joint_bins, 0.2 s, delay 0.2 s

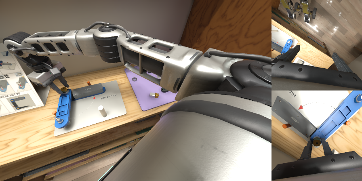R joints 89 -3 -93 43 -89 87 -166, 559 9 91, 0 0 -100, -54 84 0, 33. L joints 3 126 27 113 135 -99 35, 300 310 353, 0 0 -100, 0 100 0, 110. Torso joints 367. Base. Head -42 50. Camera 97 -52 435, 48 -43 -77, -67 -74 0

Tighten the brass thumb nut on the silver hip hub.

128 128 128 128 128 128 127 0 128 128 128 128 128 128 128 255 128 128 128 128 128 128
